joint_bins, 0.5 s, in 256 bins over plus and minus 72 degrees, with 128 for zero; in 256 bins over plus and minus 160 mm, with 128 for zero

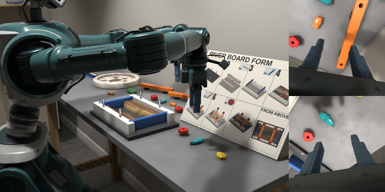R joints 102 40 -99 93 -81 89 -118, 493 -187 141, 0 0 -100, -16 -99 0, 50. L joints 85 33 -74 63 80 -99 -21, 591 257 121, 0 0 -100, 76 65 0, 46. Torso joints 388. Base. Camera 164 -1056 456, 18 94 -29, 98 -20 -2

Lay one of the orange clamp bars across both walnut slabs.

128 128 128 128 128 128 128 117 125 126 127 119 126 133 122 103 128 128 128 128
